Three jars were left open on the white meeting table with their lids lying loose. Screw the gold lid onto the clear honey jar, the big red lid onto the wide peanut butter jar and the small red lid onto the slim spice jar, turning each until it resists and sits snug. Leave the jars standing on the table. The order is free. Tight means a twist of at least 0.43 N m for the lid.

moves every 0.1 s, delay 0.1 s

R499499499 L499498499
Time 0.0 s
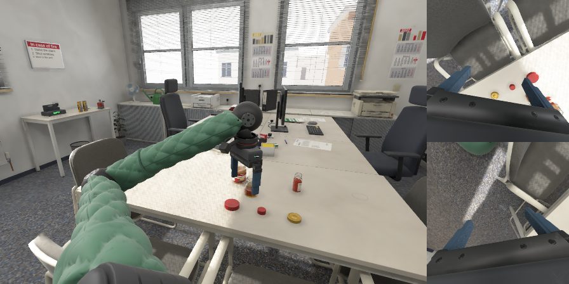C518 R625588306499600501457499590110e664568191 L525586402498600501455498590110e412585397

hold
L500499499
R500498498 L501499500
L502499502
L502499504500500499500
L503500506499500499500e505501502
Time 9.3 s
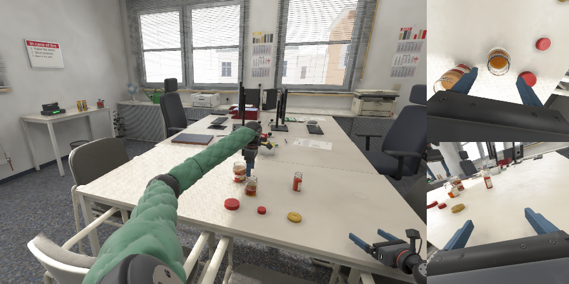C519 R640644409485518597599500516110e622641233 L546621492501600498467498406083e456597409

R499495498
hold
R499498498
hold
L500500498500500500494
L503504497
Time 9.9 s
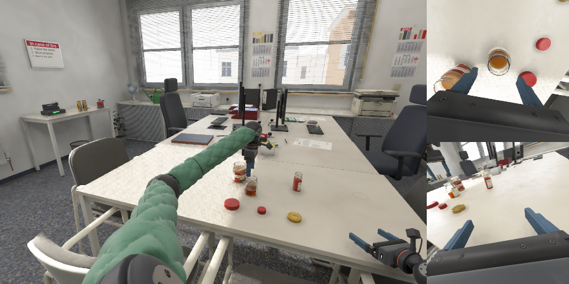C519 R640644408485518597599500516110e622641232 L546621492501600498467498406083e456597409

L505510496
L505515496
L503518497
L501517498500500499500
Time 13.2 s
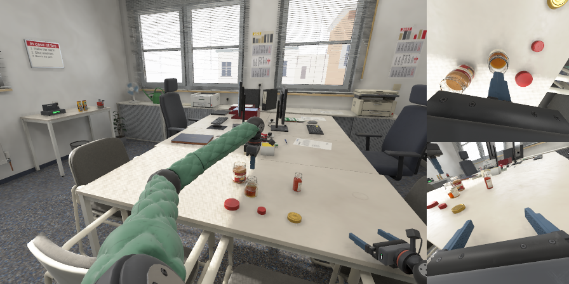C519 R640644408485518597599500516110e622641232 L548616491501600497467498406000e456593411

L498512499500499500540
L498510499501499500540
L498504499501499500524
hold
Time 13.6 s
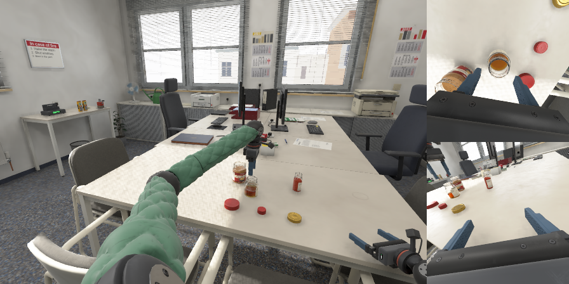C519 R640644408485518597599500516110e622641232 L548621491501600498468498405079e455594410

L499498499
hold
L499500498500500500496
L499505497
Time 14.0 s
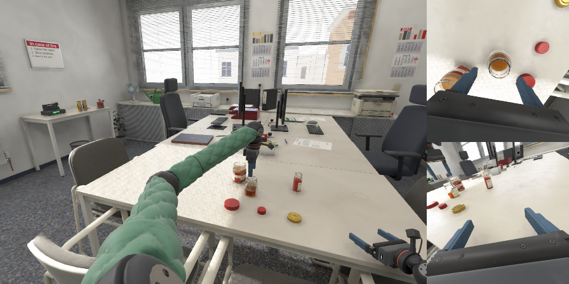C519 R640644408485518597599500516110e622641232 L548621492501600498469498405083e456594410

L500511496500500500497
L500517496
L499519497
L498517498
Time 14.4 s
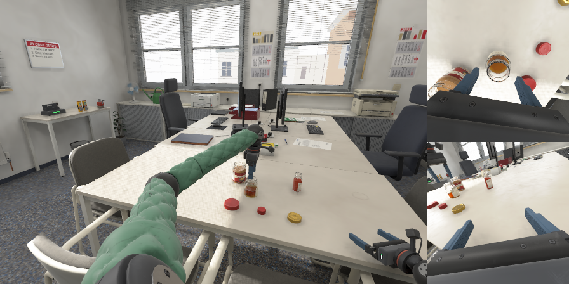C519 R640644408485518597599500516110e622641232 L548625491501600498469498405077e455596410

L499511499
L499505499
hold
hold
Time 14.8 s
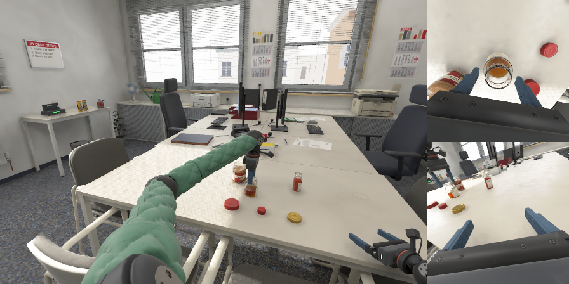C519 R640644408485518597599500516110e622641232 L548632491501600498469498405077e454598409

L499498498500500500460
L499498498500500500460
L499498499500500500460
L499497499500500499460
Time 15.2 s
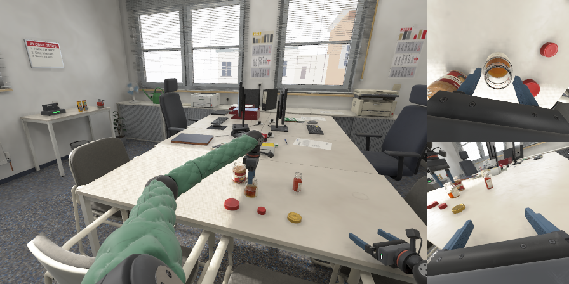C519 R640644408485518597599500516110e622641232 L548632491501600498469498405058e454598409

L499497499500500499490
L499498499501500500490
L499498498501500500490
hold
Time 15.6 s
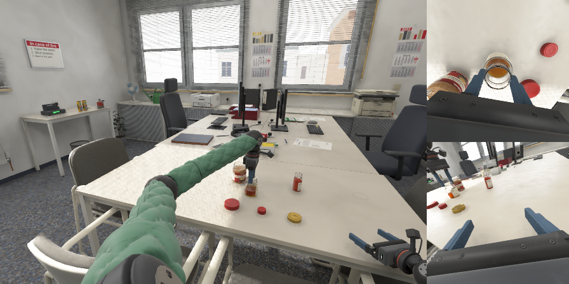C519 R640644408485518597599500516110e622641232 L548632491501600497469498405053e454598409

L499495499
L499488499
L499477498
L499465498500500500500e513494504
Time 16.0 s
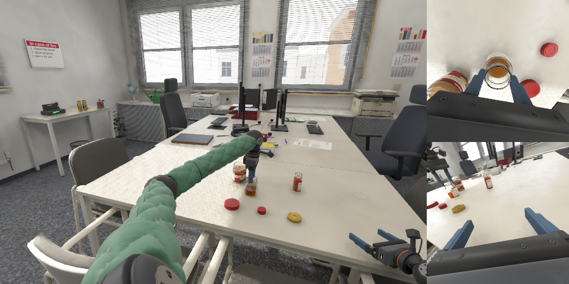C519 R640644408485518597599500516110e622641232 L548632491502600498469498405053e454597409

L499460498
L499464499
L499474500
L499487500
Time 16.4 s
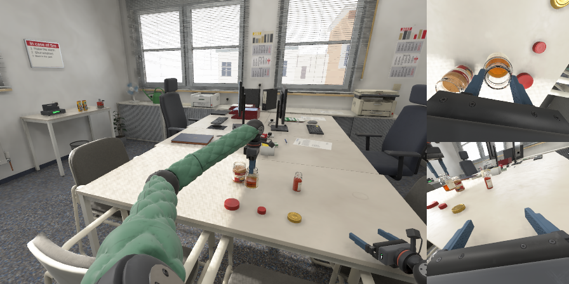C519 R640644408485518597599500516110e622641232 L548617490501600498469498405053e455593410

hold
hold
hold
hold
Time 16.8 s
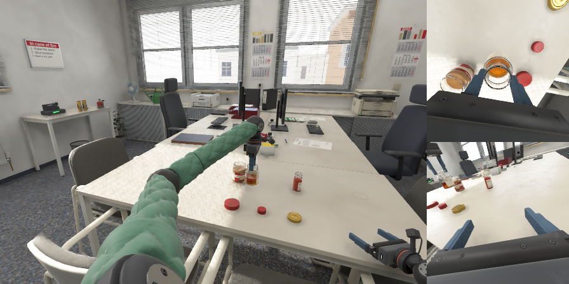C519 R640644408485518597599500516110e622641232 L548615491501600498468498405053e456592410

hold
L499497498
L499496498
hold
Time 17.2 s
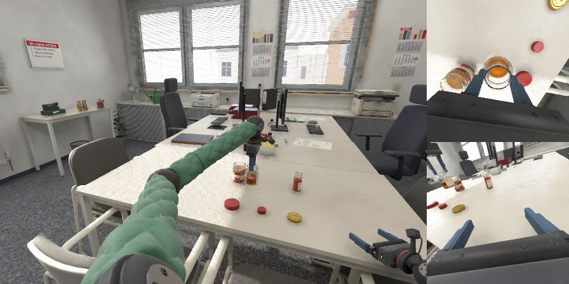C519 R640644408485518597599500516110e622641232 L548615491501600498469498405053e456592411

hold
hold
R499498499501500500490 L506497491
L515497482e510502501
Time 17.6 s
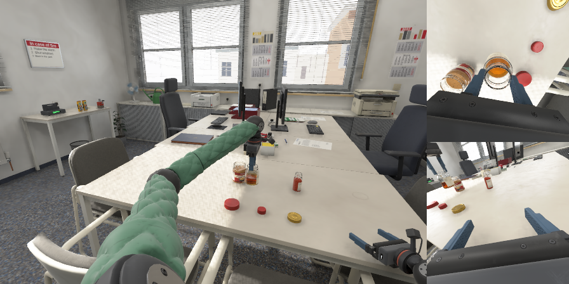C519 R640644408485518597599500516110e622641232 L548615491501600498469498405053e456592411

R500498498 L527497471500501500500e514501502
R500497498 L534495466500502500500e519503502
L538496462e521503502
L537496462500501500500
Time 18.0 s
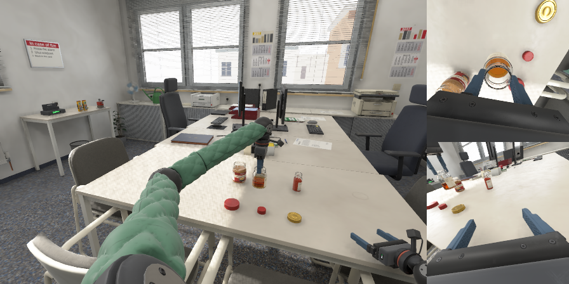C519 R640644408485518597599499516100e622641232 L558615481501600498467498406053e458592411

L536496462500501500500
L537498461500502499500e526509501
L540497461500502499500e527503502
L540496462
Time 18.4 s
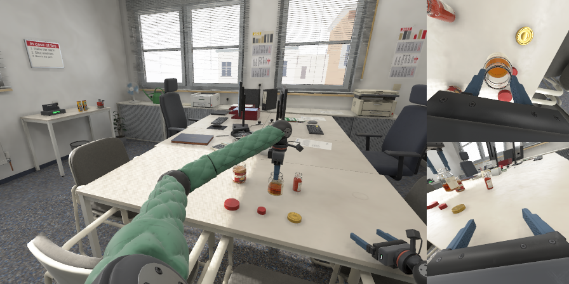C519 R640644408485518597599500516100e621641232 L574615466501600498465498406053e465593412

L542498462500502500500e536507500
L542500462e535504500
L539498462500502500500
L538497461
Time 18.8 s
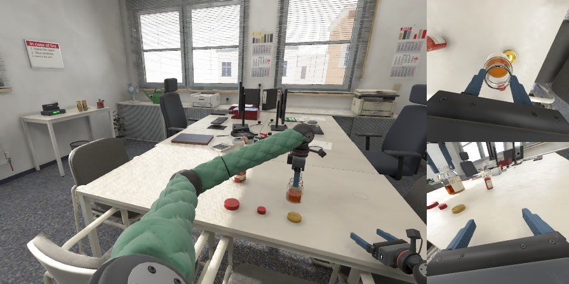C519 R639644408485518597599500516100e621641232 L590615451501600498463498407053e475594412

L538495461e537505497
L541495459500502500500e538499497
L540494460
L540496459500502500500
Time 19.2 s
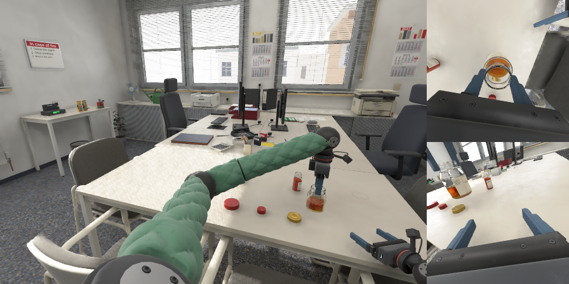C519 R639644408484518597599500516100e621641232 L607615435501600498461498408053e488595412

L540498461e541502493
L541499461500502499500e540495494
L540497463
R499497498 L537499464500502500500
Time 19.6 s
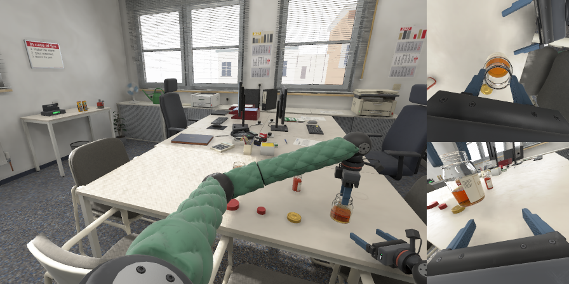C519 R639644409484518597599500516100e621641233 L624615419501600498459498409053e504595410

L532507468e537509488
L526517474500501500500
L514528486
L504533495
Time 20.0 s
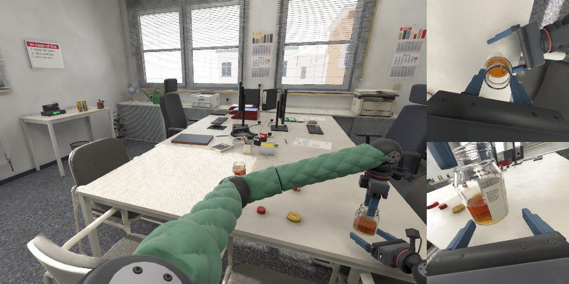C518 R639644409484518597599500516100e621641233 L637618407500600498457498410053e516597406

L498529500
L499519499
L500509497
L500503497
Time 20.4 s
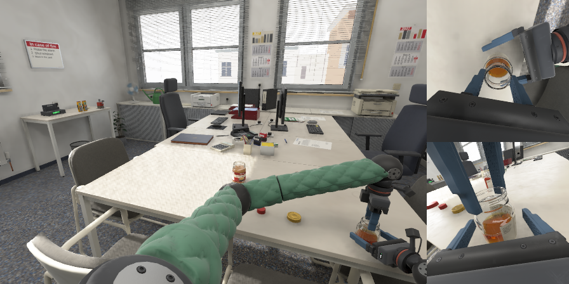C519 R639643409485518597599499516100e621641233 L638631406501600497457498410053e516602404

hold
L499502498
hold
R500498499500500500460 L499503498500500500530
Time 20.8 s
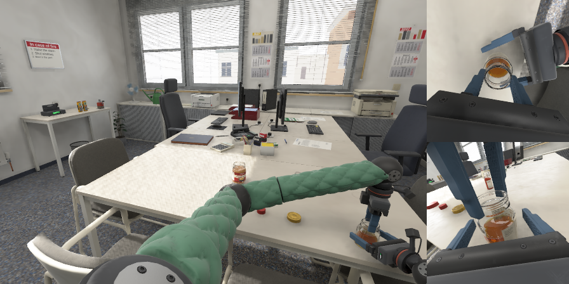C518 R639643409484518597599499516100e621641233 L639632406501600498457498410053e516603405

R500498499500500500460
R499497498500500500460
R499497498500500500460
R499497498500500500460
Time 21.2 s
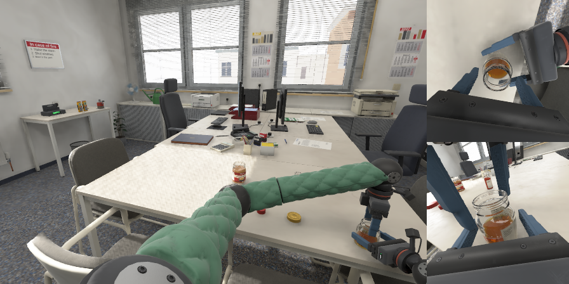C518 R639644409484518597599500516086e621641233 L639633406501600498457498410080e516604405

R499497498500500500490
R499497499500500500490 L500496499
R499497499500500500490 L500491498
L500485498e507494499
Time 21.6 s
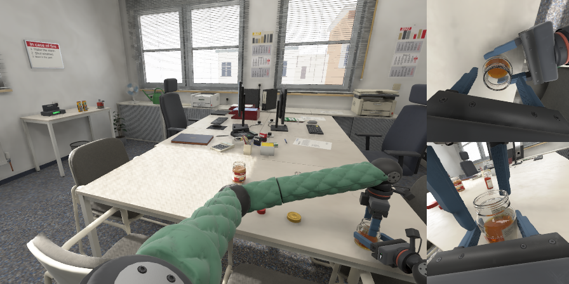C518 R639644409484518597599500516068e621641233 L639633406501600498457498410083e515603404

L500481498
L500481499
L500487498
hold
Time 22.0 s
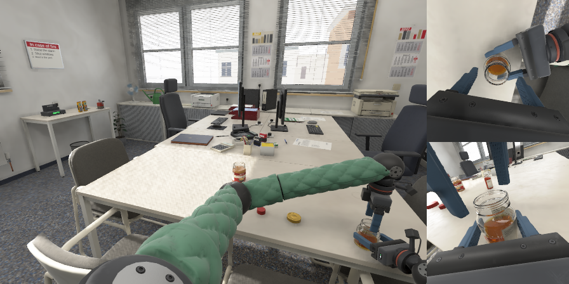C518 R639644409484518597599500516068e621641233 L639627406501600498457498410083e516601405

hold
hold
hold
hold
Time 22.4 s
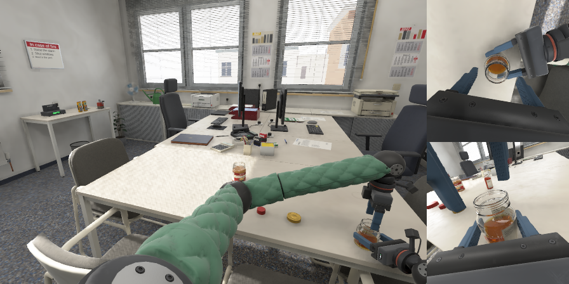C518 R639644409484518597599500516068e621641233 L639626405501600498457498410083e516601405

R499496498
hold
R500496498
hold
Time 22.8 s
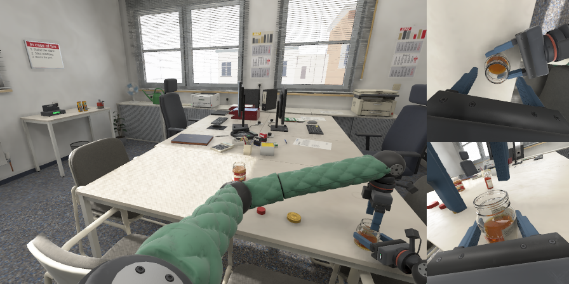C518 R639644409484518597599500516068e621641233 L639626405501600498457498410083e516601405

hold
L492496505
L483494511
L471494520
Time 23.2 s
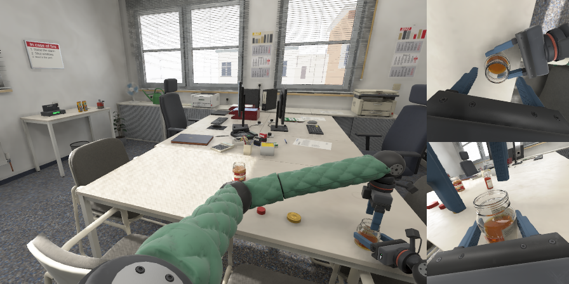C518 R639644409484518597599500516068e621641233 L638626406501600498457498410083e516601405

L462497525
R499497498 L457500528
L455505529e460495509
L455509529
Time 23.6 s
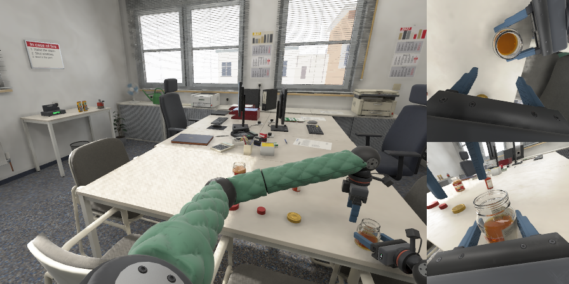C518 R639644408484518597599500516068e621641233 L624626416501600498457499410083e501599409

L454512529
L454514531
L456514530
L459514529
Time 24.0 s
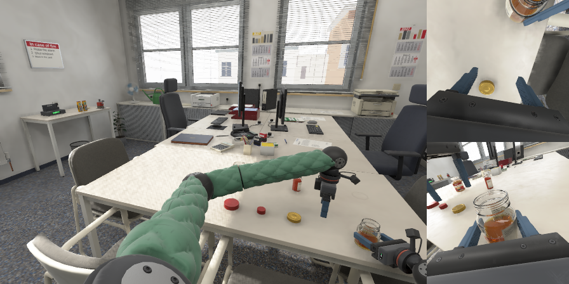C519 R639644408484518597599500516068e622641233 L605631428501600498457498410083e482596412

R500497498 L460515527
L468512522500501500500
L476508516e485495500
L487503507
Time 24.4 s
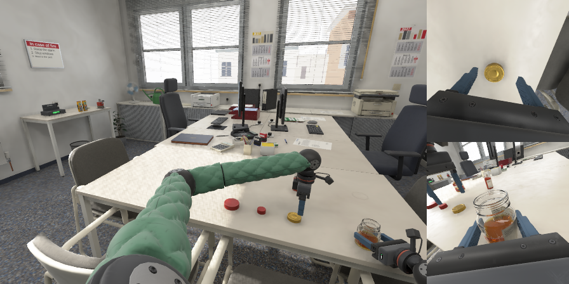C519 R639644408484518597599500516068e622641232 L590637440501600498457498410083e468592412

hold
hold
L500498499
R499497499
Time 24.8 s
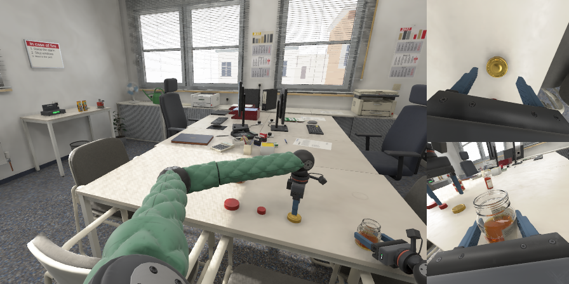C519 R639644408484518597599500516068e622641232 L587639442501600498456498410083e464590412

hold
hold
L500498499
hold
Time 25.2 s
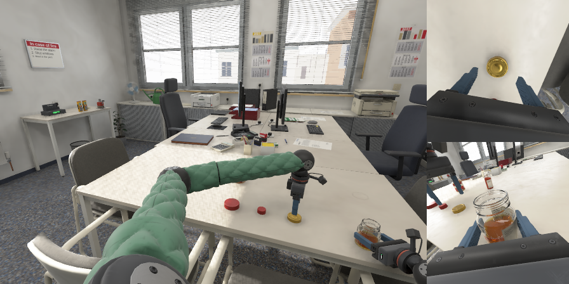C519 R639644408484518597599500516068e622641233 L587639442501600498456498410083e465591412

L500498499
hold
hold
L499505500500499500497
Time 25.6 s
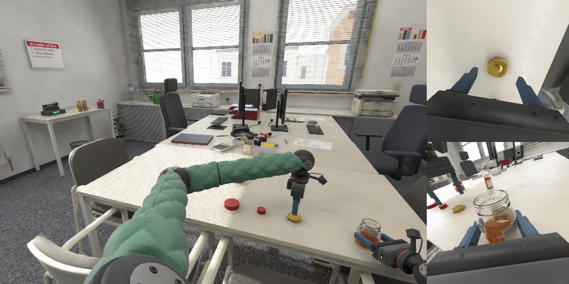C519 R639644408484518597599500516068e622641232 L587639442501600498456498410083e465591412

L499513500500499500506
L499519501
L500520501
L500520500
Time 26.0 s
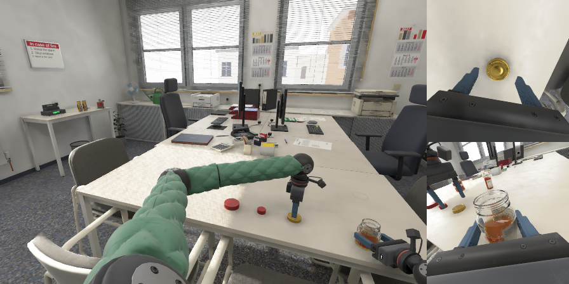C519 R639644408484518597599500516068e622641233 L587644442501600497457498410079e465592412

L499517498
L499508498
hold
L499498499
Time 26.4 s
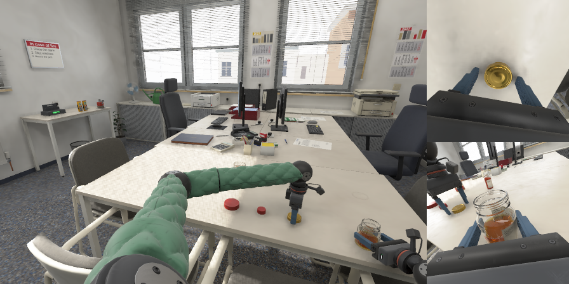C519 R639644408484518597599500516068e622641232 L587651442501600497457498410079e465594411

L499498499500500500460
L499498499500500500460
L500498499501500500460
L500498499501500500460
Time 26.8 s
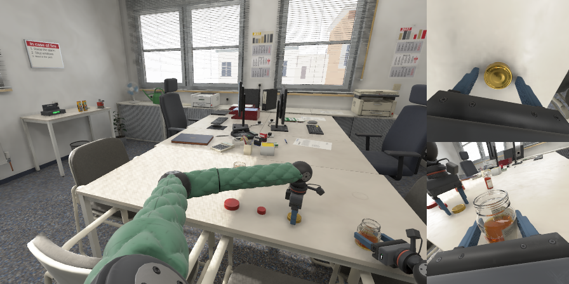C519 R639644408484518597599500516068e622641233 L587651442501600497457498410077e465594412

L499497499500500500460
L499497499500500500490
L499497499500500500490
L500492498500500500490
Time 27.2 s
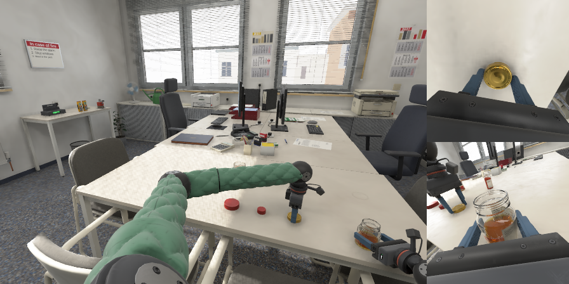C519 R639644408484518597599500516068e622641233 L587651443501600498457498410058e465594412

L500484499
L499475499
L499470499
L499472499
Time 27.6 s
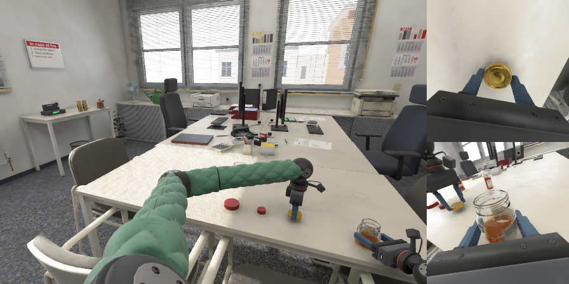C519 R639644408484518597599500516068e622641232 L587646442501600498457498410058e465593412

L499479499
L499489499
L500494499
hold
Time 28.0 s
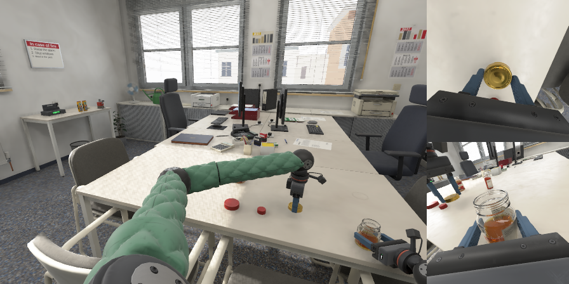C519 R639644408484518597599500516068e622641233 L587638443501600498457498410058e465591412

hold
L505495494
L513491488
L524486479e528508500
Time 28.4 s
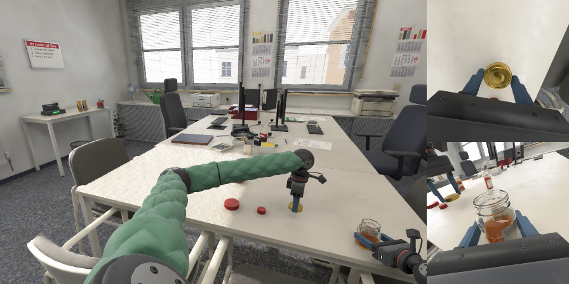C519 R639644408484518597599500516068e622641232 L587638442501600498457498410058e465591412

L532482473
L539478470
L541478471
L541478472
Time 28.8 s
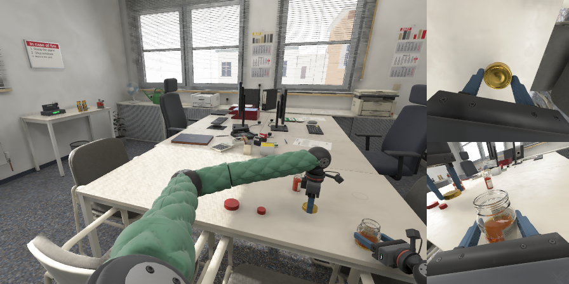C519 R639644408484518597599500516068e622641233 L598633434501600498457498410058e477594412

L541480473
L540483473
L540487471e547505492
L541490470501500499500
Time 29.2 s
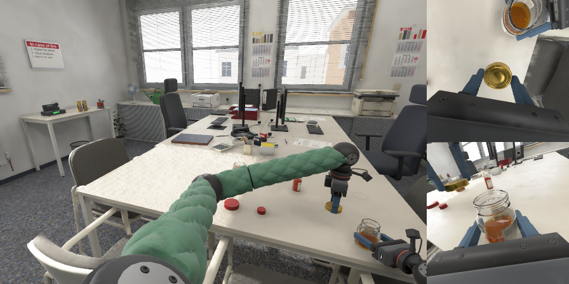C519 R639644408484518597599500516068e621641233 L617625422501600498457498410058e495597411

L542493469
L539496471
L532498476
L520504484
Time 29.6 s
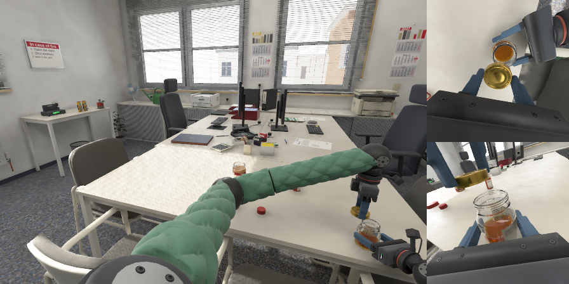C518 R639644408484518597599500516068e621641233 L632622412501600498457499410058e512599407

L509508491
L503506496
hold
R499497498
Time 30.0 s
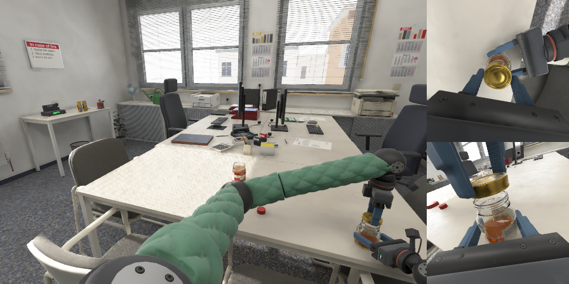C518 R639644409484518597599500516068e621641233 L639625406501600498457499410058e517600405

hold
L499498498
hold
L499499498
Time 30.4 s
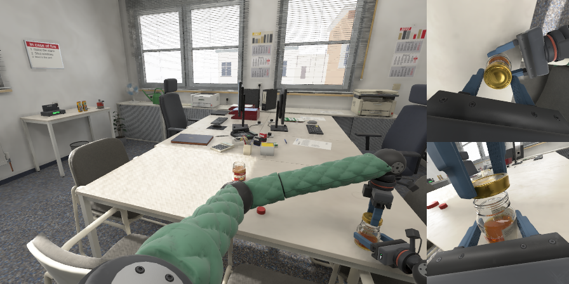C518 R639644408484518597599500516068e621641233 L639625406501600498457499410058e517601405

L498501498
L498503498
L498503498
L499503499
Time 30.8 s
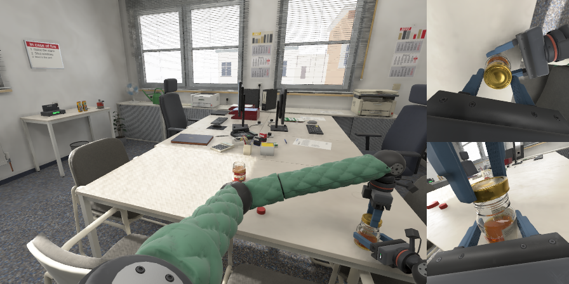C518 R639644409484518597599500516068e621641233 L639626406501600498457499410058e517601405

L499502499
L500502499
L500501498
L499501498
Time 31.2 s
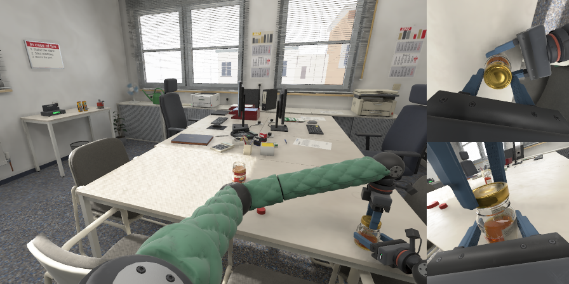C518 R639644409484518597599500516068e621641233 L639628406501600498457499410058e516602405

L499501499
L499501499
L500501499
L500501499
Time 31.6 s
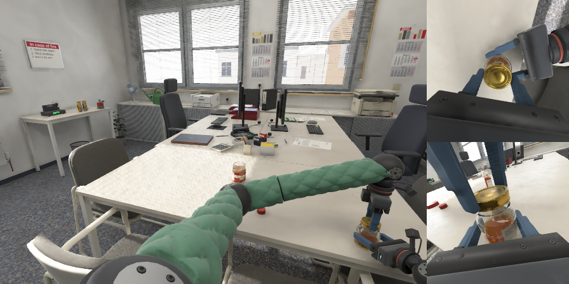C518 R639644409484518597599499516068e621641233 L639629406501600498457499410058e516602404

hold
hold
L500501499500505500500
L500500498500515500500
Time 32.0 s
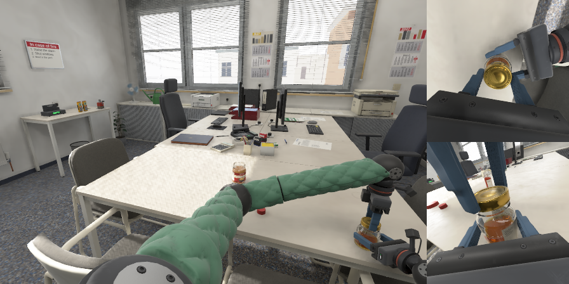C518 R639644409484518597599500516068e621641233 L639629406501600498457499410058e516603405

L499501498500525500500
L499501498500534499500
L500500499500538500500
L500500498500540500500
